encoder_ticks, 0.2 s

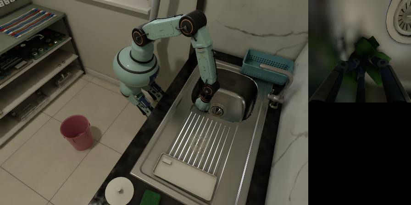R joints 16 44 100 -4 31 12, 422 -153 674, -12 -5 -99, 90 -42 -8, 6, tips 0 0 146, 11 11 147, -11 12 141. Torso joints 183. Base. Camera 543 -959 1714, -31 56 -77, 88 47 -1
2225,2544,3189,2008,2406,2187,6,0,0,146,11,11,147,-11,12,141,183,0,0,2048

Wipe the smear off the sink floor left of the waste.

2205,2542,3217,2039,2398,2257,14,0,23,130,-19,-11,123,0,0,132,182,0,0,2048
